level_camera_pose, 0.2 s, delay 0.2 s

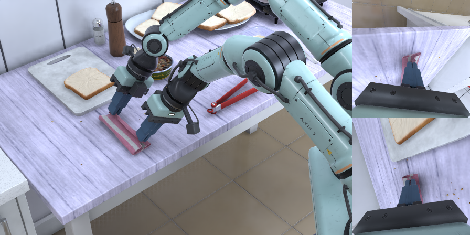R -188 886 1154, -53 84 -10, 70 50 51, 2. L -109 885 1047, -59 81 2, -70 -50 -51, 1. Camera 921, -2 62 78, 100 3 0
R453722539447584490570550551002 L473721512441581502430450449001

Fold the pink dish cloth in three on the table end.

R453722539447584490570550551000 L473721512441581502430450449000
